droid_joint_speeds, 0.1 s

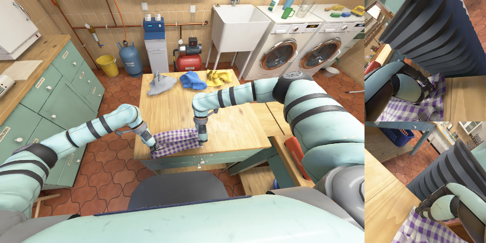R joints 76 41 -99 94 141 -88 -94, 327 -131 855, 0 0 -100, -100 5 0, 0, tips 12 42 103, 20 39 104, 4 40 105. L joints 42 44 -58 101 124 -94 -56, 316 113 854, -4 -3 -100, 73 68 -5, 0, tips 16 -42 101, 18 -49 106, 4 -35 100. Torso joints 310. Base. Head -6 54. Camera 97 -7 1425, 53 -6 -85, -10 -100 1

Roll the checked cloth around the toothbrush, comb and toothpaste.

[0.00, 0.00, 0.00, 0.00, 0.00, 0.00, 0.00, 1.00, 0.002, -0.016, 0.000, 0.000, 0.000, 0.000, 0.007, 0.021, 0.000, 0.00, 0.00, 0.00, 0.00, 0.00, 0.00, 0.00, 1.00, 0.000, 0.000, 0.000, 0.000, 0.000, 0.000, 0.000, 0.000, 0.000, 0.000, 0.000, 0.000, 0.00, 0.00, 0.00]
